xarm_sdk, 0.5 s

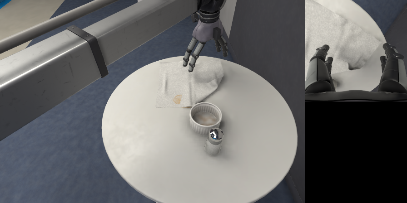R 767 741 55, 3 2 -100, 89 46 3, 126, tips 18 -74 147, 18 74 147, -18 74 147, -18 -74 147. Camera 629 147 492, -9 67 -74, 99 2 -10
arm.set_servo_cartesian([767.0, 740.7, 54.5, 178.1, 0.0, 117.1])
arm.set_gripper_position(850)
arm.move_thumb(18.2, -73.9, 146.7)
arm.move_index(18.4, 74.0, 146.7)
arm.move_middle(-18.4, 74.0, 146.9)
arm.move_ring(-18.4, -73.6, 147.0)

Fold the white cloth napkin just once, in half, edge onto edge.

arm.set_servo_cartesian([750.1, 708.9, 55.0, 178.1, 0.0, 85.8])
arm.set_gripper_position(666)
arm.move_thumb(18.2, -58.3, 146.0)
arm.move_index(18.4, 53.9, 146.1)
arm.move_middle(-18.4, 54.9, 146.3)
arm.move_ring(-18.4, -55.1, 146.4)
